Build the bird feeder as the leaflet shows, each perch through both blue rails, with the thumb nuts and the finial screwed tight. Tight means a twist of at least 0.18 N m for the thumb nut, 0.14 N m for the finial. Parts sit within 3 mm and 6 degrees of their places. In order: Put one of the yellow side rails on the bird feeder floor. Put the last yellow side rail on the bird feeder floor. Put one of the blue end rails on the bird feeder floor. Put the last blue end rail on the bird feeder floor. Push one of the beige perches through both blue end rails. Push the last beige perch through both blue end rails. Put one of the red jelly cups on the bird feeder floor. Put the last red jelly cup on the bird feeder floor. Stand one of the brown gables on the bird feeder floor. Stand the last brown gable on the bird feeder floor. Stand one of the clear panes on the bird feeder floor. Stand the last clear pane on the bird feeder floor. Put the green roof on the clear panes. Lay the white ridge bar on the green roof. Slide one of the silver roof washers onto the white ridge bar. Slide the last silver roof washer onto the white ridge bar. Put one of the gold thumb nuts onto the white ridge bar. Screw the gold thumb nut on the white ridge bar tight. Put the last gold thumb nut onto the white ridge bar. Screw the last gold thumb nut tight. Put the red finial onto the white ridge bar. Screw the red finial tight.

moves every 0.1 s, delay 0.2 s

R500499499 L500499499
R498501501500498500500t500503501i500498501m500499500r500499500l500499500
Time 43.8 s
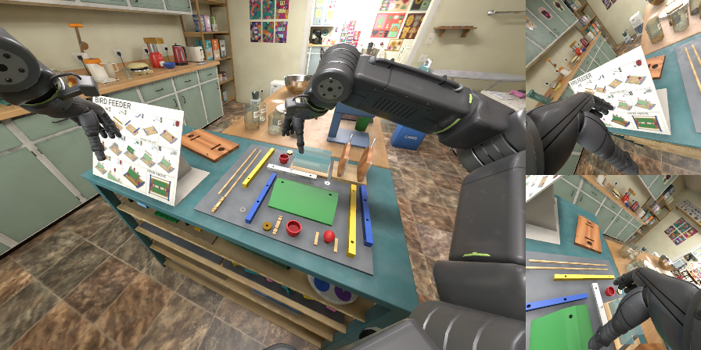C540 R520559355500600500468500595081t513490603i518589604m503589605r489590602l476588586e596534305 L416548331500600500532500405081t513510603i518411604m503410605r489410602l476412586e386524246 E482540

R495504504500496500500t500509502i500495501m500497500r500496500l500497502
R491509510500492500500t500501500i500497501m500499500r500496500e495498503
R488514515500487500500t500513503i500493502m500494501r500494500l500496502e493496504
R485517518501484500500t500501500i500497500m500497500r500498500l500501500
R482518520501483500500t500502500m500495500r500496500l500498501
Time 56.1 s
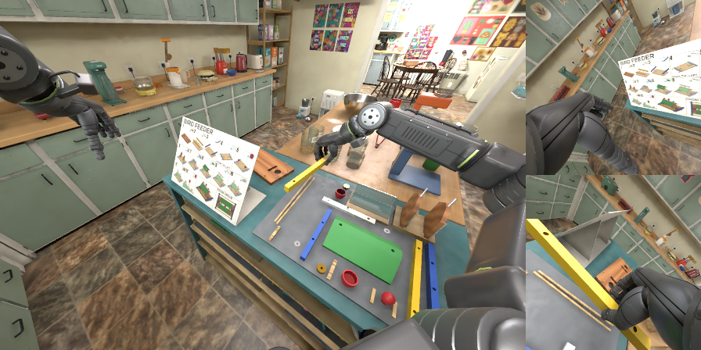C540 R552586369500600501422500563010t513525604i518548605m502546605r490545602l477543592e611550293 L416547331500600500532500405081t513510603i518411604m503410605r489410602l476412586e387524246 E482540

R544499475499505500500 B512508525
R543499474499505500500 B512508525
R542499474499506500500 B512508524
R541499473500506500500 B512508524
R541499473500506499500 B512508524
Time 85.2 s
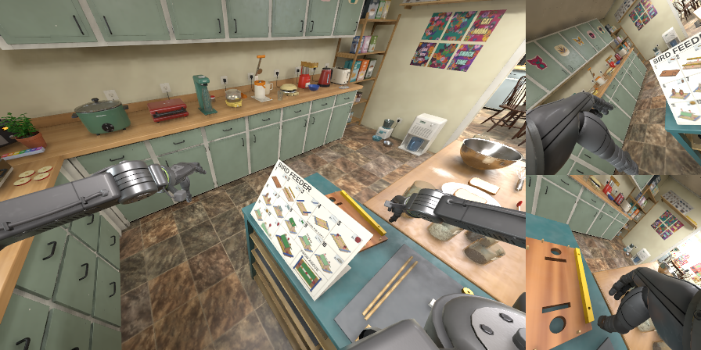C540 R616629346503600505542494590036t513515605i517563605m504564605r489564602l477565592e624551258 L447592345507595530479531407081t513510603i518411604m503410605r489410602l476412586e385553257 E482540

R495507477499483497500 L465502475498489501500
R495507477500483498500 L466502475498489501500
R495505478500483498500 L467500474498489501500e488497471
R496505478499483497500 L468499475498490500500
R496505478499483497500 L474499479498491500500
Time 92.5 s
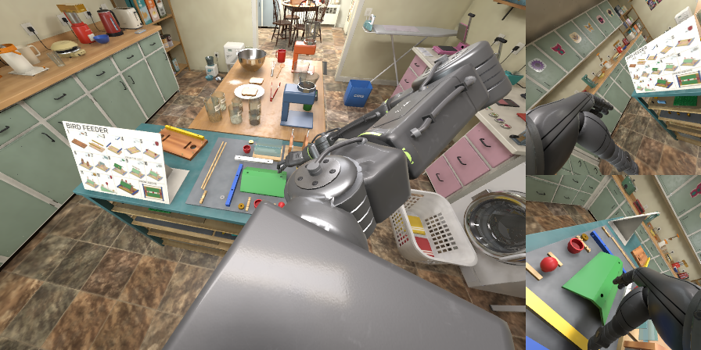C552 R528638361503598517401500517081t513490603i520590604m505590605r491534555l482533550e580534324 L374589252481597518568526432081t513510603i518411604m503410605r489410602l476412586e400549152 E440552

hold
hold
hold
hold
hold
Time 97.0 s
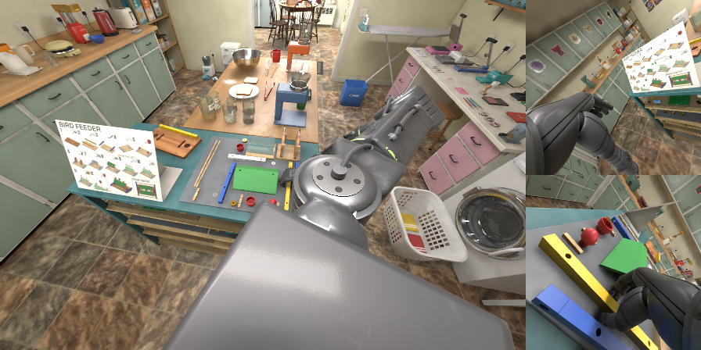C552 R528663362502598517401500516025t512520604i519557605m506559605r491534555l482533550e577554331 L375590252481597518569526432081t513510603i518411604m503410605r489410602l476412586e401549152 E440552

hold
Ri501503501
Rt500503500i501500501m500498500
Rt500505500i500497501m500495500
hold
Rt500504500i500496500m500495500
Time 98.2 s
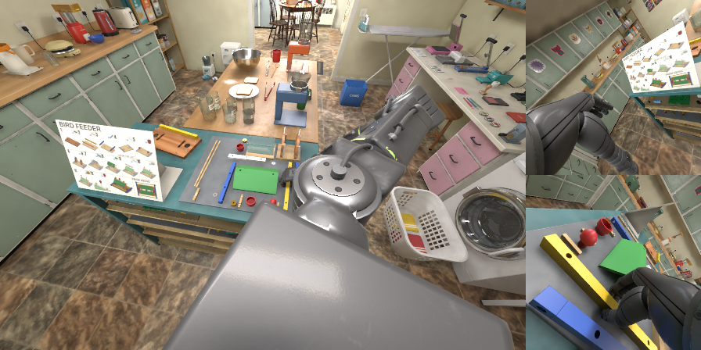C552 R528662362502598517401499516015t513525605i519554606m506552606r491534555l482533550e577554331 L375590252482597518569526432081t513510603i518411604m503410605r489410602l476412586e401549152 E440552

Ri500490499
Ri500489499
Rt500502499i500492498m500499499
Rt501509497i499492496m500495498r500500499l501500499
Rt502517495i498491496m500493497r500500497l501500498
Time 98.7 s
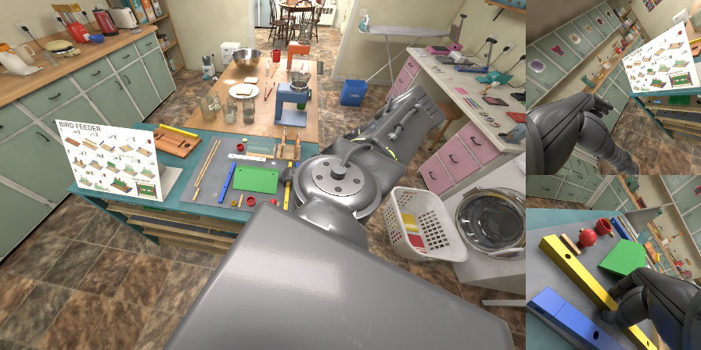C552 R528662362502598517401499516015t512524605i520550608m505552606r491534555l482533550e578554331 L375590252482597518569526432081t513510603i518411604m503410605r489410602l476412586e401549152 E440552

R504502500t502520494i498490495m500492497
R504500500t502517495l501500498
R503496500r500500498l501500498
R502491500i497488495m499492497r500500498
R501487500t501513496i497490496m499493497r500500498l500500498
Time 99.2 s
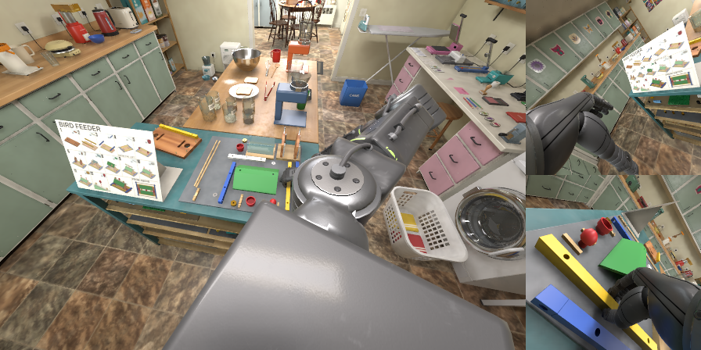C552 R529662361503598517401500516009t513527604i521548606m505550605r492534553l483533548e577553331 L375590252482597518569526432081t513510603i518411604m503410605r489410602l476412586e401549152 E440552

R501486499t501511497i498492497m500495498r500500498l500500498
R500486498r500500498
R500485498r500500498l500500498
R500480499r500501498l500501499
R500473500
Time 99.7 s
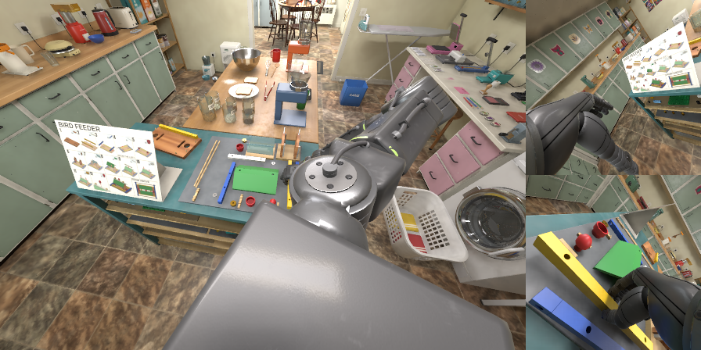C552 R529657361503598517401500516010t512526604i520547606m505549605r492533550l483533545e578549330 L375590252481597518569526432081t513510603i518411604m503410605r489410602l476412586e401549152 E440552

R501468499
R502467499t502514496i498492497m499494498r500501499l500501499
R502468499t502516495i498491497m499494497
R501469500t503518494i498490496m499493496
R500475500r500501499l500501499
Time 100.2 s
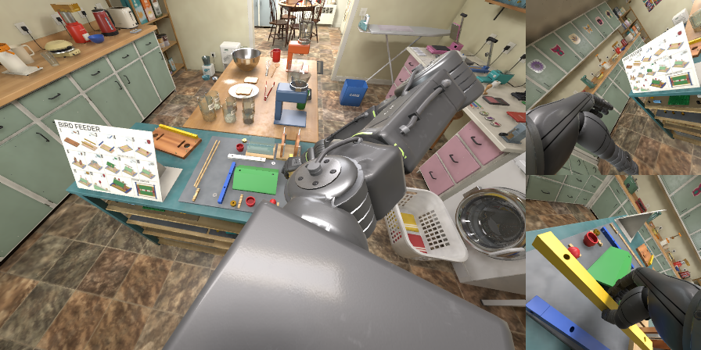C552 R529645361503598517401500516010t512526604i520547606m505549605r492535548l482534544e579539328 L375590252481597518569526432081t513510603i518411604m503410605r489410602l476412586e401549152 E440552

R500481499
R501489499t502515495i497492497m500494498
Rt502513496i498494497m500496498
hold
Rt502512496m500495498
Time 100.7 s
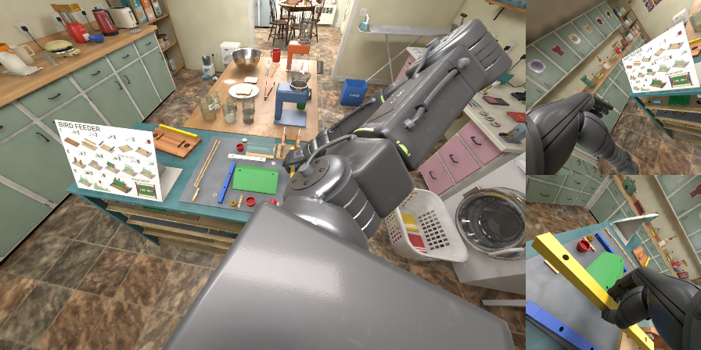C552 R529636362503598517401500516010t512526604i520547606m505549604r492536547l482535542e577529327 L375590252481597518569526432081t513510603i518411604m503410605r489410602l476412586e401549152 E440552

Ri498493498
hold
R500499500500497500500
R499499501501494500500
R497499502501489500500
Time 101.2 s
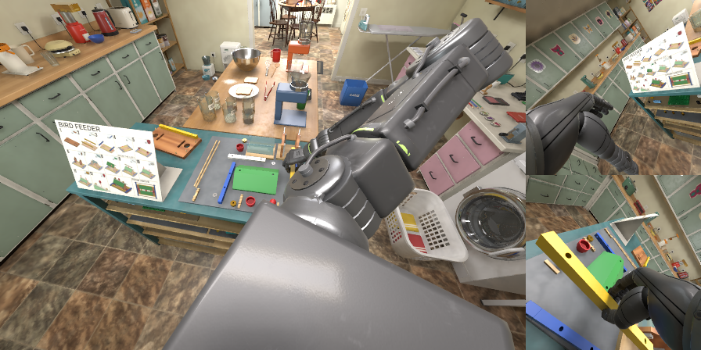C552 R529636362503598517401500516010t513526604i520548606m505550605r492536547l482535542e577528326 L375590252481597518569526432081t513510603i518411604m503410605r489410602l476412586e401549152 E440552

R495499502501485501500
R494500503501483501500
R494500503501483500500t502513496i499492497m499494497
R494499503501482500500t501512496
R495499502501482500500
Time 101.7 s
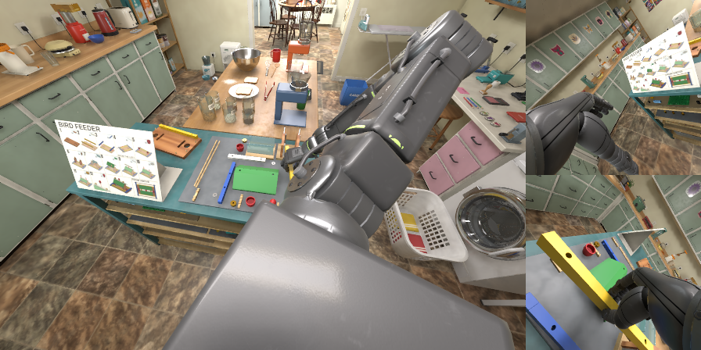C552 R527636363499598519400499497010t513526604i520548606m505550605r492536547l482535542e572527331 L375590252481597518569526432081t513510603i518411604m503410605r489410602l476412586e401549152 E440552

R495499502501482500500t502514495
R494500502501482500500t502516495i498492497m500493497
R494500503501482500500t502514495i498493497m500494497
R493499504501483500500t502513496i498493498
R492499508501483500500t502515495i498492497
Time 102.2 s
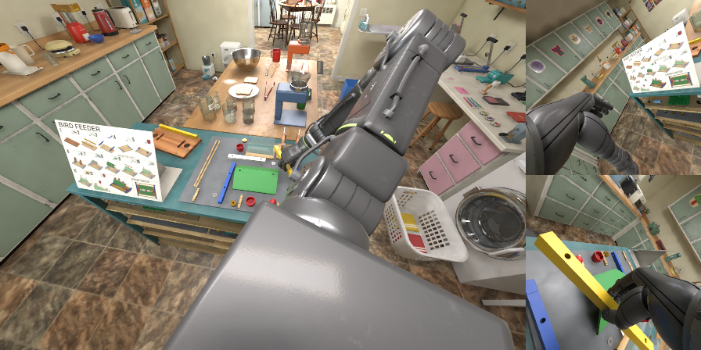C552 R524636365494598519405500469010t513526604i521547606m505549604r492536547l482535542e566527336 L375590252481597518569526432081t513510603i518411604m503410605r489410602l476412586e401549151 E440552

R491499512501484500500t502513496i498493498
R491500514501484500500t502515495i498492497
R491500514501485501500t502517495i498491497m500493497
R492500514502485501500t502518494
R491501514502485500500
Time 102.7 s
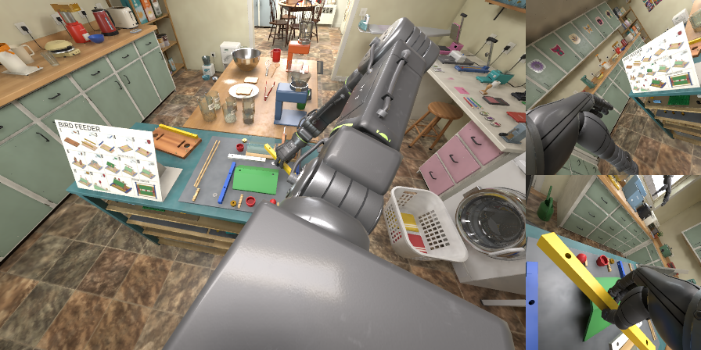C552 R520636370489598518416500446010t513526604i520548606m505549604r492536547l482535542e561530340 L375590252481597518569526432081t513510603i518411604m503410605r489410602l476412586e401549151 E440552

R490501514502484500500m499492496
R490501514501485500500
R492500511501488500500
R495500508501491500500
hold
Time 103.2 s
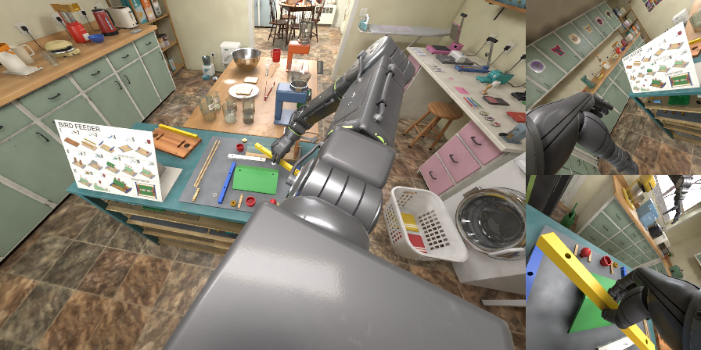C552 R516637376484597516431501428009t513527604i521548606m505549604r492536547l482535542e559538344 L375590251481597518569526432081t513510603i518411604m503410605r489410602l476412586e401549151 E440552

R499499500t501512496i498493497m500495497
hold
hold
hold
hold
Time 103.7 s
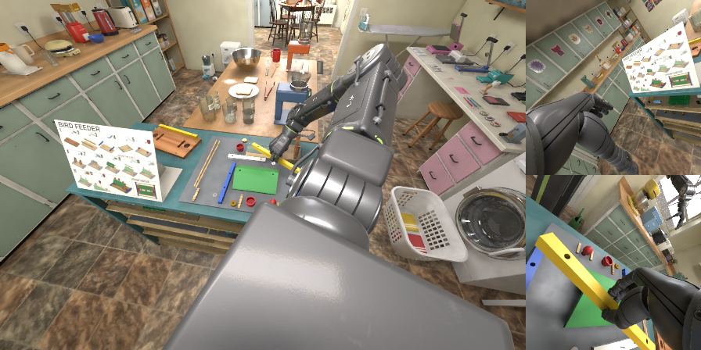C552 R514637378483597516436501424010t513526604i520548606m505549604r492536547l482535542e558541345 L375590251481597518569526432081t513510603i518411604m503410605r489410602l476412586e401549151 E440552

B503500501
B509500503
B516500505
B523500506
B529501508
B534501510
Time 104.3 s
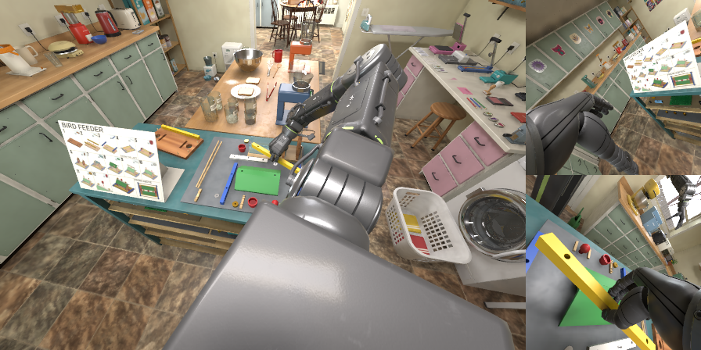C552 R514637378483597516435501424010t513526604i520548606m505549604r492536547l482535542e556541345 L374590252481597518568526432081t513510603i518411604m503410605r489410602l476412586e400549152 E440552

B540501512
B545501513
B549501514
B552501515
B556502516
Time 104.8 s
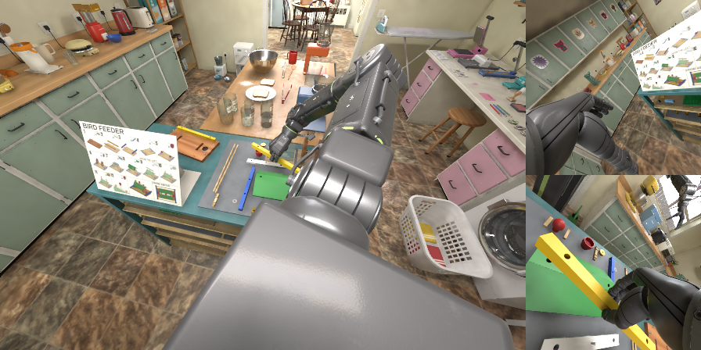C552 R514637378483597516435501424010t513526604i520548606m505549604r492536547l482535542e557541345 L374590252481597518568526432081t513510603i518411604m503410605r489410602l476412586e400549152 E440552

B559502517
B560502518
B560502518
B561502518
B561502518
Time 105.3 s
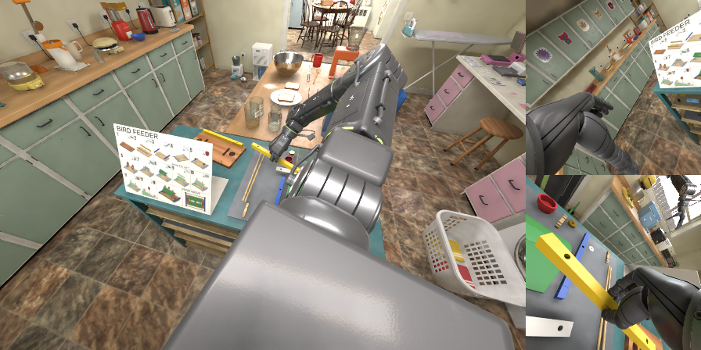C552 R514637378483597516435501424010t513526604i520548606m505549604r492536547l482535542e558541344 L375590251481597518569526432081t513510603i518411604m503410605r489410602l476412586e401549151 E440552

B559502517
B557501517
Rt501513496i499494498m499494498 B555501516
B551501515
B547501514
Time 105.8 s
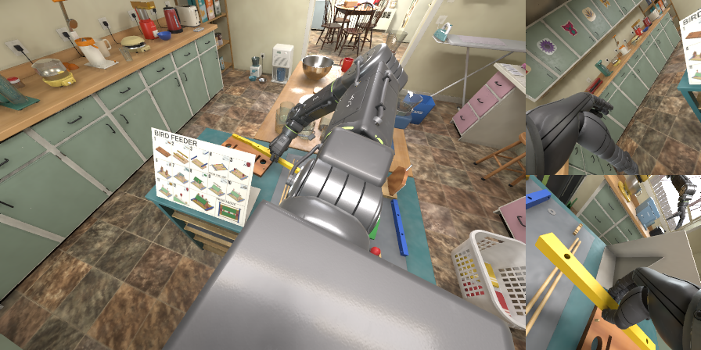C552 R515637378483597516435501424010t513526604i520548606m505549604r492536547l482535542e558541344 L375590251482597518569526432081t513510603i518411604m503410605r489410602l476412586e402549151 E440552

B542501513
B537501511
B532501509
B526501507
B519500505
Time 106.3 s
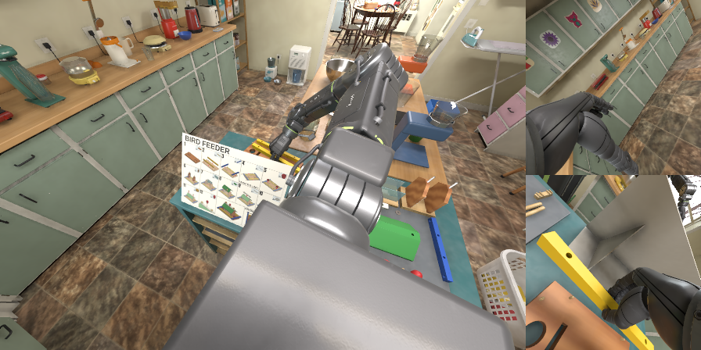C552 R515637378483597516435501424010t513526604i520548606m505550604r492536547l482535542e559540344 L375590251482597518569526432081t513510603i518411604m503410605r489410602l476412586e402549151 E440552

B513500504
B507500502
hold
hold
hold
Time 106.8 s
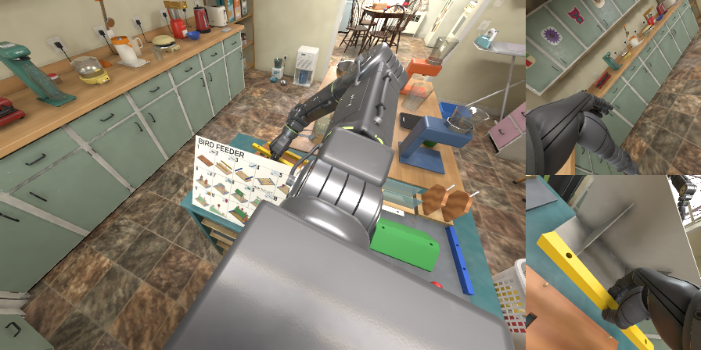C552 R515637378483597516435501424010t513526604i520548606m505550604r492536547l482535542e559540344 L375590251482597518568526432081t513510603i518411604m503410605r489410602l476412586e402549151 E440552

hold
hold
R499502499
R499506499
R499512500500499500500
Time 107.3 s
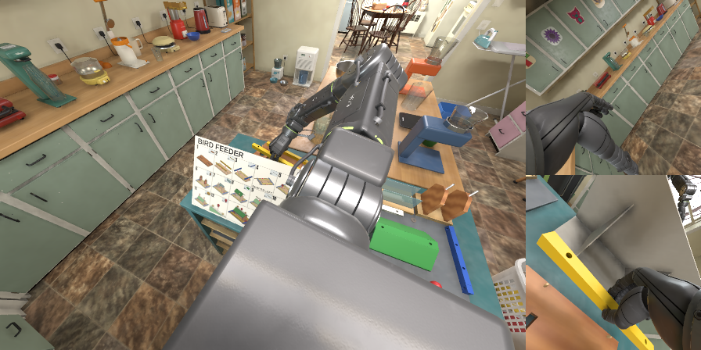C552 R514637378483597516435501424010t513526604i520548606m505550604r492536547l482535542e558541345 L375590252481597518569526432081t513510603i518411604m503410605r489410602l476412586e401549151 E440552

R499516500
R498519500500498501500
R497520500
R496520500
R497520501500499500500
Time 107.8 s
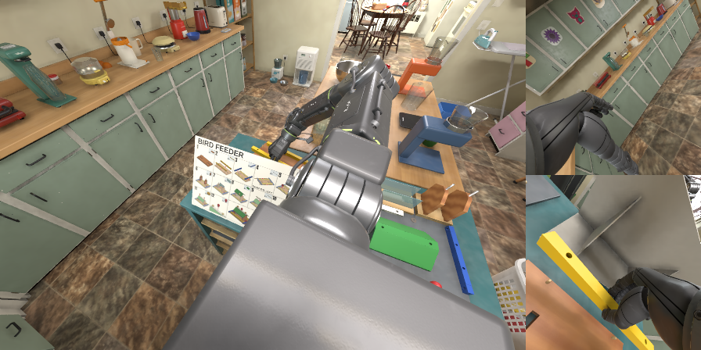C552 R514642378483597515436501423010t513526604i520548606m505550604r492536547l482535542e557547345 L375590251481597518569526432081t513510603i518411604m503410605r489410602l476412586e401549151 E440552

R497519501
R498519501500498500500
R499516501
R500512500
R500506499
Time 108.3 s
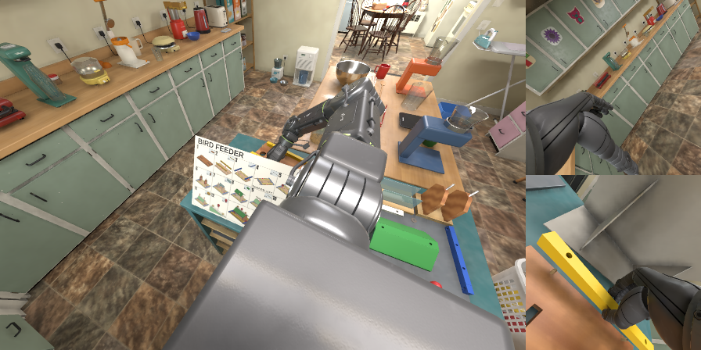C552 R512652379482597514438500422010t513526604i520548606m505550604r492536547l482535542e556558346 L375590251481597518569526432081t513510603i518411604m503410605r489410602l476412586e401549151 E440552

R500502499500500500500
hold
hold
hold
R500500499
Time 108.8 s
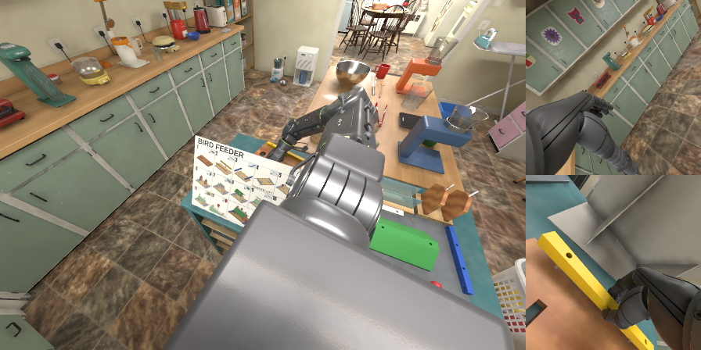C552 R512655380482597514439500421010t513526604i520548606m505550604r492536547l482535542e555562346 L375590251481597518569526432081t513510603i518411604m503410605r489410602l476412586e401549151 E440552

R499502499500500501500
hold
hold
hold
hold
hold
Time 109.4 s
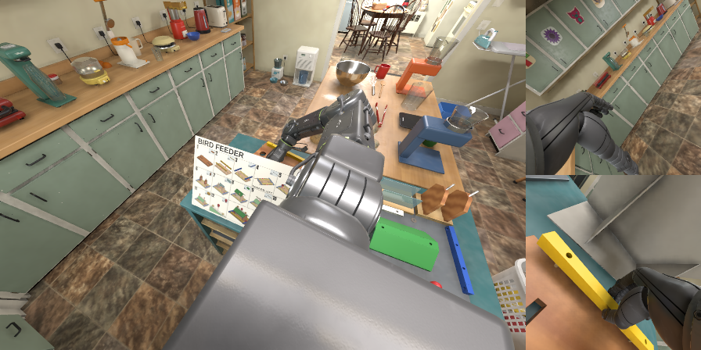C552 R512656380481597514439499421010t513526604i520548606m505550604r492536547l482535542e555563345 L375590251481597518569526432081t513510603i518411604m503410605r489410602l476412586e401549151 E440552

hold
R501500498
R500501498
R500502498
R500503499
R501503499
R501502499
R501502498
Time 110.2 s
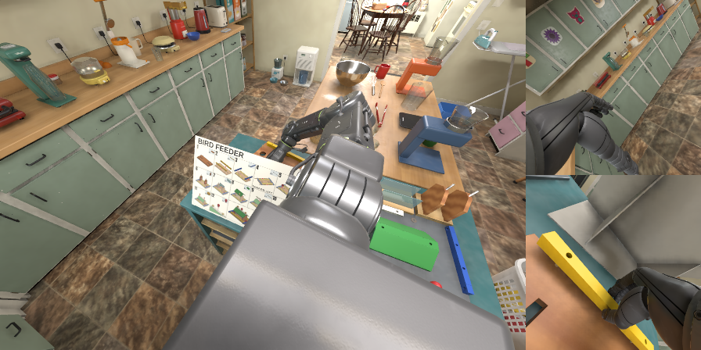C552 R512657380481597514439499421010t513526604i520548606m505550604r492536547l482535542e555564345 L375590251481597518569526432081t513510603i518411604m503410605r489410602l476412586e401549151 E440552

R501502498
R501503499
R500503499
R500503498
R500503498
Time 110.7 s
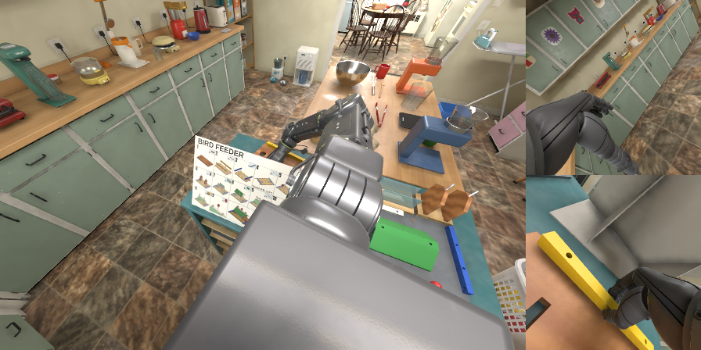C552 R512659380481597514439499421010t513526604i520548606m505550604r492536547l482535542e555565345 L375590251481597518569526432081t513510603i518411604m503410605r489410602l476412586e401549151 E440552

R501503498
R500502499
R500502499
hold
Rt501514496i498493498m500493497
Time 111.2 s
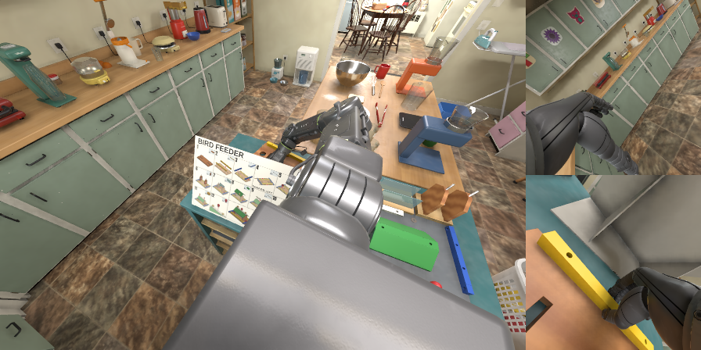C552 R512660380481597514439499421010t513526604i520548606m505549604r492536547l482535542e554567345 L375590251481597518569526432081t513510603i518411604m503410605r489410602l476412586e401549151 E440552

Rt501516495i498492497m500492496
Rt501517494i498491497m500491496
Rt501518493
hold
Rm499491496
Rt501514496i499493498m499493497
Rt500505499i500498499m500498499
R500500499t500499500i500501500m501500500
Rt500499500m501501500
R500500499t500499500i499502500m500502500
Rt500498500i500503500m500503500
Rt500494500i500507499m500506500r500499501l500499501
Rt500488500i500513499m500510500r500498503
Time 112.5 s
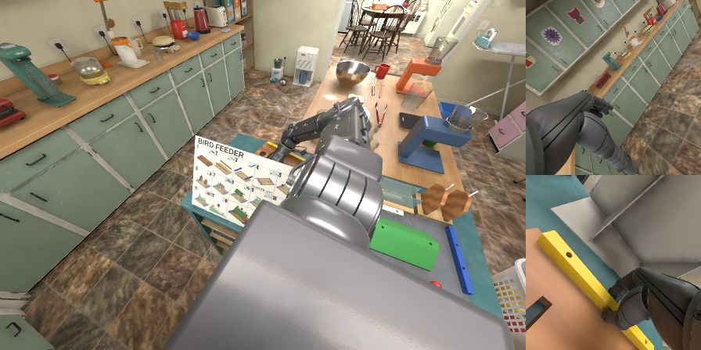C552 R511661380481597514439499421013t512525604i520550606m506551604r492536547l482535542e554567345 L375590252481597518569526432081t513510603i518411604m503410605r489410602l476412586e401549151 E440552

Rt501486500m500509501r500499505l500499503
R501498499t501488500i500507500r500499504l500499503
R501490499t501491500l501499505
R501482499t500498500m500501500r500500502
R501476499t500505500r500500502l500500502
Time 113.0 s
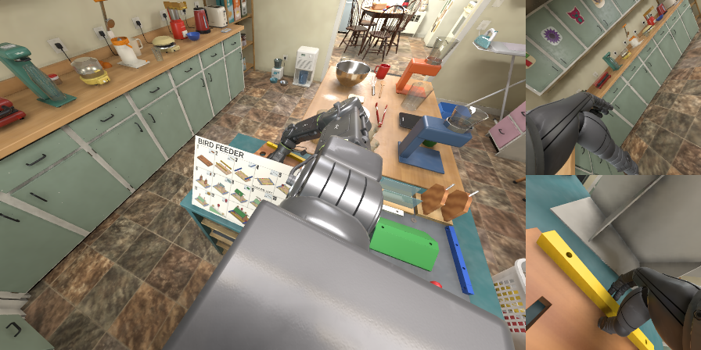C552 R511661380481597514439499421037t513512604i520562605m506561605r492534551l482534545e554567345 L375590252481597518569526432081t513510603i518411604m503410605r489410602l476412586e401549151 E440552

R501475498500501500500t500507500l500500502
R505480498500507500500r500500502
R508485497499512500500r500500502
R510489497498516500500
R510490497498517500500
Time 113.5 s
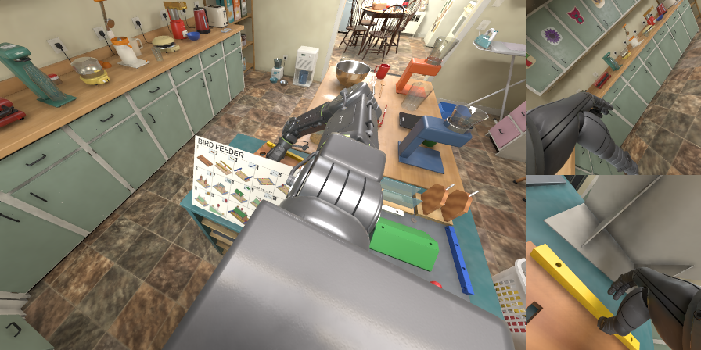C552 R512652380481597514437499423036t513514604i520563605m506562605r492534554l482533549e556558346 L375590251481597518569526432081t513510603i518411604m503410605r489410602l476412586e401549151 E440552

R510490498498518500500
R510490498499518499500
R510490497499518499500
R511490496499518499500
R511490496498517500500
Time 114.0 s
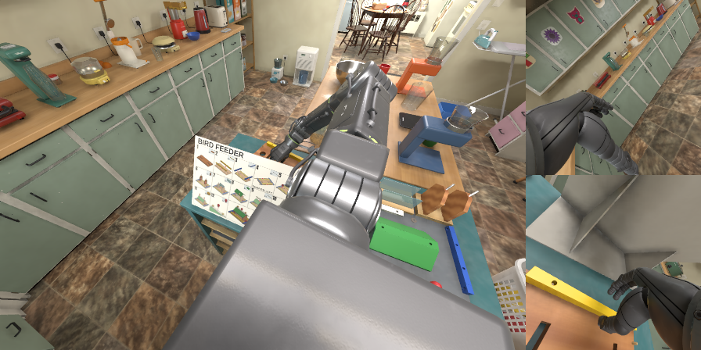C552 R516648379486598516419498442035t513515604i520563605m506562605r492534555l482533550e557547345 L375590251481597518569526432081t513510603i518411604m503410605r489410602l476412586e401549151 E440552

R511491496498517500500
R512491497498517499500
R512491497499518499500
R511490497499518499500
R511490496499518499500
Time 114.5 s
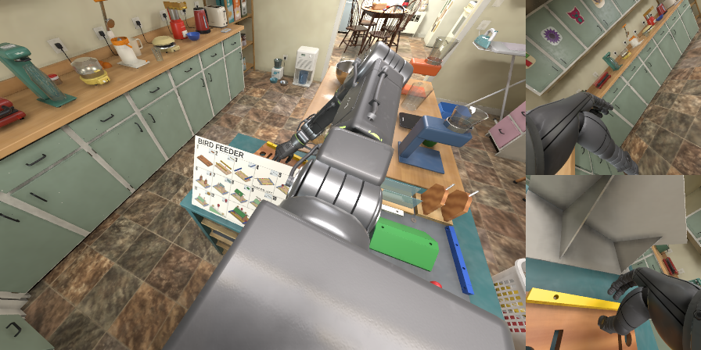C552 R521644378492598517406498466035t513515604i520563605m506562605r492534555l482533550e559539344 L375590252481597518569526432081t513510603i518411604m503410605r489410602l476412586e401549151 E440552

R511490496498518499500
R511490496498517500500
R511490496498517500500
R511489497499517500500
R511490497499518499500
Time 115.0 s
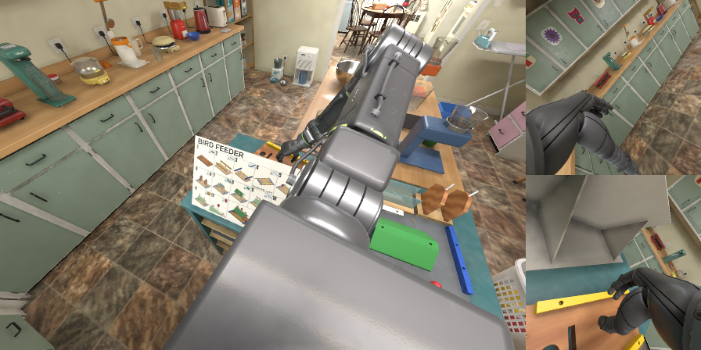C552 R526640377498599516400499493035t513515604i520563605m506562605r492534555l482533550e561532341 L375590252481597518569526432081t513510603i518411604m503410605r489410602l476412586e401549151 E440552

R510491497499517499500
R508492497499514499500
R506494497499510500500
R504496498
hold
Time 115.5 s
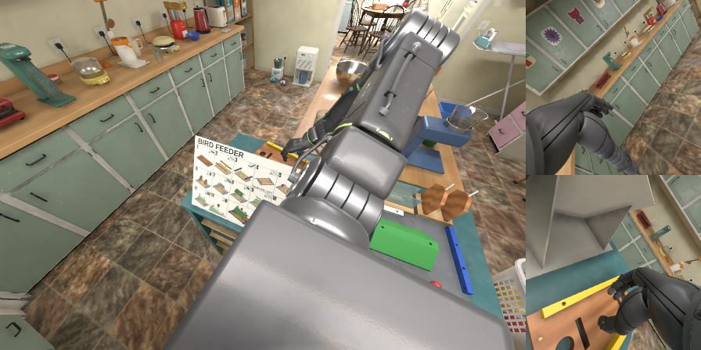C552 R530636376503599514402500519035t513515604i520563605m506562605r492534555l482533550e564526337 L375590252481597518569526432081t513510603i518411604m503410605r489410602l476412586e401549152 E440552

hold
R500499499500500500500
B496502496
B485506485
B472511471
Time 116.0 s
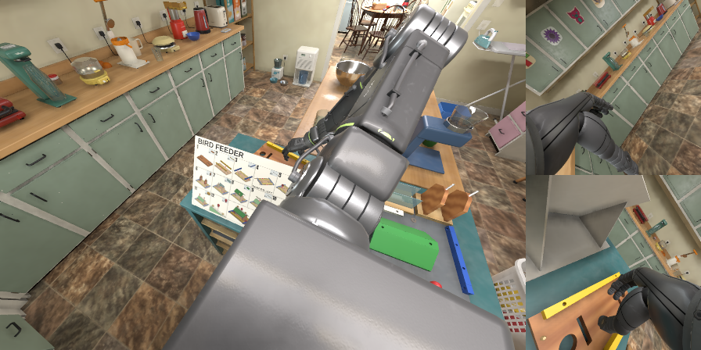C552 R531635376503599514403500524035t513515604i520563605m506562605r492534555l482533550e565525336 L375590252481597518569526432081t513510603i518411604m503410605r489410602l476412586e401549151 E440552

B460517458
B451521449
R503498495 B446523444
B446523444
B451521449
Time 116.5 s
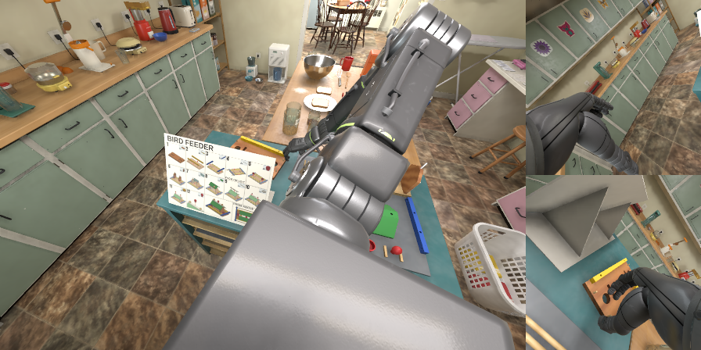C552 R532635375503599514403500524035t513515604i520563605m506562605r492534555l482533550e561525338 L375590251481597518568526432081t513510603i518411604m503410605r489410602l476412586e401549150 E440552

B460517458
B472512471
B486506485
hold
hold
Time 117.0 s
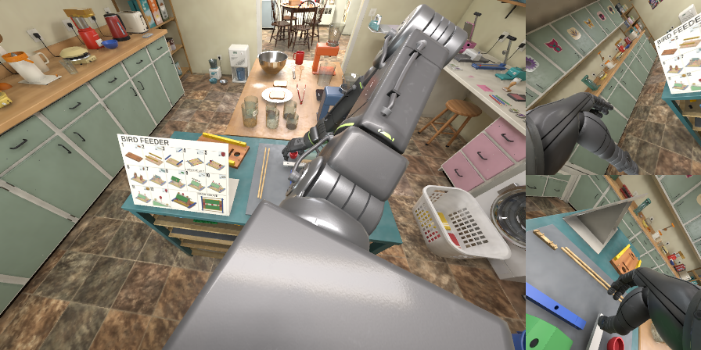C552 R531635377503599514403499524035t513515604i520563605m506562605r492534555l482533550e562526339 L374590252481596518568526432081t513510603i518411604m503410605r489410602l476412586e399549153 E440552

hold
hold
hold
hold
hold
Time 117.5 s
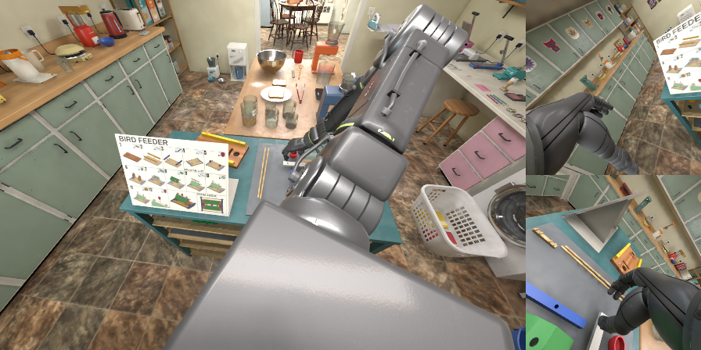C552 R532635376503599513403500524035t513515604i520563605m506562605r492534555l482533550e565525335 L375590251482597518569526432081t513510603i518411604m503410605r489410602l476412586e401549151 E440552

hold
hold
hold
hold
R501502494500499500500
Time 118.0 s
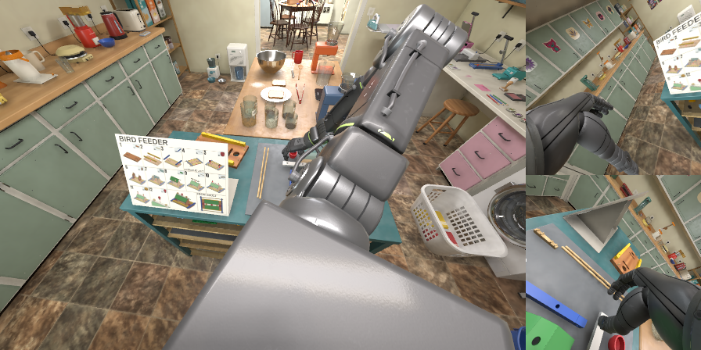C552 R531635376503599513403500524035t513515604i520563605m506562605r492534555l482533550e565525336 L375590252482597518569526432081t513510603i518411604m503410605r489410602l476412586e401549151 E440552

R501507490
R500513483499498500500
R499516477499497500500
R499517473498496500500
R500517472498496501500
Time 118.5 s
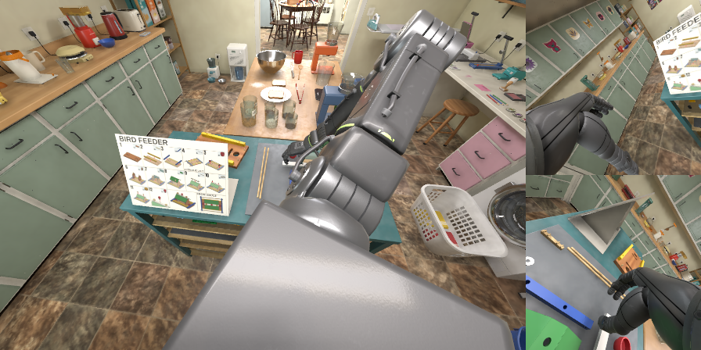C552 R531638372503599513402500522035t513515604i520563605m506562605r492534555l482533550e566527336 L375590252481597518569526432081t513510603i518411604m503410605r489410602l476412586e401549152 E440552

R501517473498496501500
R501516474498496500500
R501517474498496500500
R500518474499496500500
R500515478499496500500
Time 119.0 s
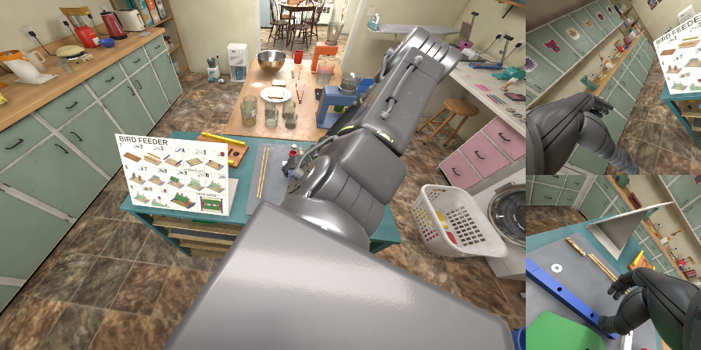C552 R531646361502599510401500516035t513515604i520563605m506562605r492534555l482533550e568532336 L375590252481597518569526432081t513510603i518411604m503410605r489410602l476412586e401549152 E440552

R501511482499497500500
hold
R501502494
hold
hold
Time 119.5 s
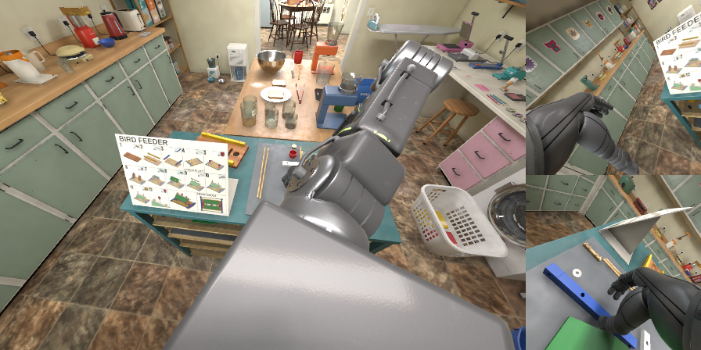C552 R531651353501600509401500512035t513515604i520563605m506562605r492534555l482533550e569536337 L375590252481597518569526432081t513510603i518411604m503410605r489410602l476412586e401549152 E440552

hold
R500500498t500502500i500497500m500497500
R500501497501500500500t500504500i500496500m500496500
R499503496
R499504495502500500500t500502500i500499500m500499500
R499504494502500500500t500507499i499496499m500497499r500500499l500500499
R498504494503500500500t500499500i500499500m500499500r499500500l500500501
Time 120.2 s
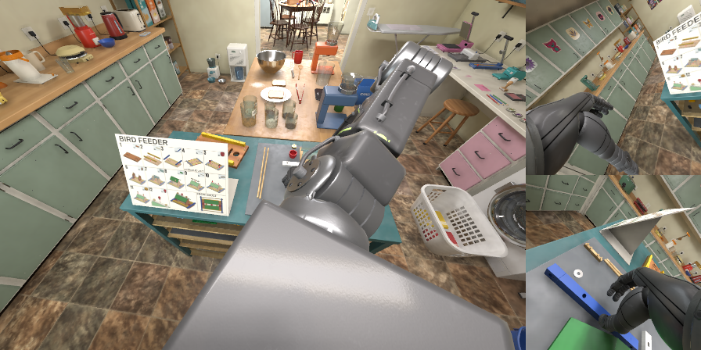C552 R531652353501600510401500511029t513518604i520559605m506559605r492534555l482533550e569537337 L375590252481597518569526432081t513510603i518411604m503410605r489410602l476412586e401549152 E440552

R499505494503501500500t500506499i500496499m500497499r500500499l500500499
R499506494503501500500t500498501i500501501m500501501r500500501l500500501
R500507496
R500509497
R501511498i500501500
